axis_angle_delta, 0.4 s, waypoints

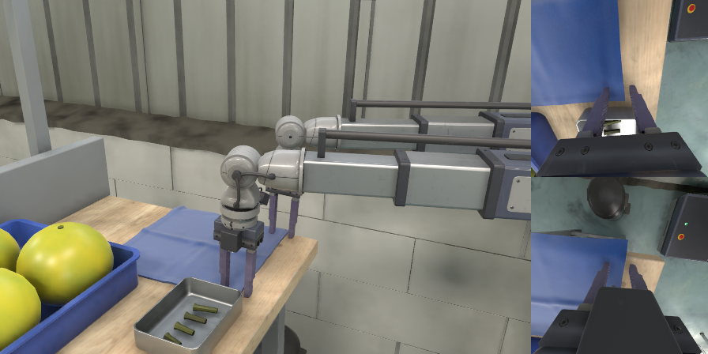R 684 92 916, 5 0 -100, -100 -3 -5, 36. L 677 336 916, 5 0 -100, -100 -3 -5, 36. Camera 349 963 1402, 37 -86 -35, -92 -40 1

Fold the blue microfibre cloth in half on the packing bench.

right position: 0.0 0.0 0.0; rotation: -0.02 1.00 -0.01 2.9
left position: 0.0 0.0 0.0; rotation: -0.03 1.00 0.00 2.9
